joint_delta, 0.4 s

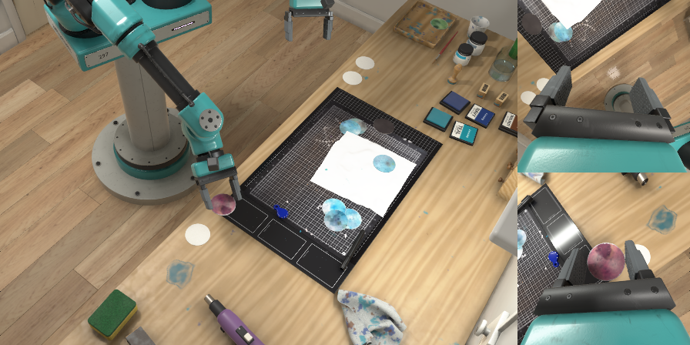R joints -6 60 69 84 -25 91, 856 -162 107, 77 -15 -62, -19 -98 1, 62. L joints -5 22 114 -19 19 173, 624 253 269, 43 -24 -87, -42 -91 4, 94. Camera 1461 -536 1175, -47 37 -80, 56 82 5

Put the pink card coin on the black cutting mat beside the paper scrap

R436532501489504516498 L500500500501500499500
